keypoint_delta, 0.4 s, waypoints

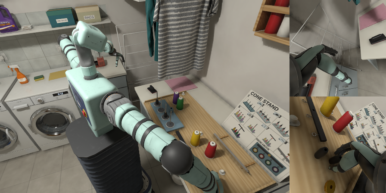R 275 827 359, 0 100 0, 67 -1 75, 36, tips 13 15 105, 20 64 106, 6 63 106. L -244 571 1246, 0 100 0, -54 0 -84, 81, tips 13 10 103, 18 -89 104, 3 -90 105. Base. Camera 861, -3 60 80, 100 6 0

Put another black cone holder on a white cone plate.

R501501500508499510491499490t500507500i500494500m500494500 L500500500500500500500500500t500500500 B500500500
